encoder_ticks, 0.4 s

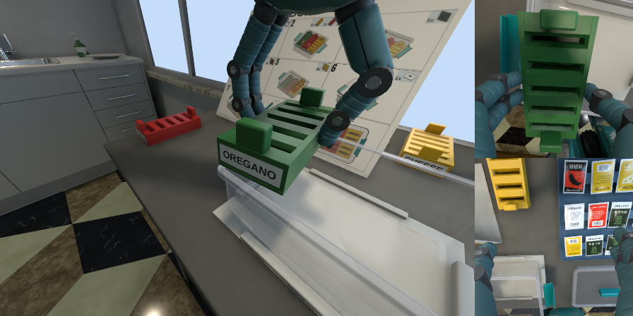R joints 95 78 -80 100 -77 87 -19, 460 -307 181, 0 0 -100, -49 -87 0, 126, tips 0 -75 146, 12 74 147, -12 74 147. L joints 97 39 -74 109 -85 88 -23, 369 16 136, 0 0 -100, -39 -92 0, 62, tips 0 40 145, 12 -39 147, -12 -39 147. Torso joints 485. Base. Head 15 35. Camera 193 23 208, 79 21 -58, 26 -97 0
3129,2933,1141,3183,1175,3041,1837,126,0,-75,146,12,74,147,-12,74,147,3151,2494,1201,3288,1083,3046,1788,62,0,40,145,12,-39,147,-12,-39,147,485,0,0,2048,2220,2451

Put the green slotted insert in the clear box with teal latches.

3130,2933,1142,3183,1176,3041,1838,126,0,-75,146,12,74,147,-12,74,147,3134,2400,1169,3230,1033,3019,1739,47,0,27,143,12,-29,146,-12,-29,146,485,0,0,2048,2221,2449
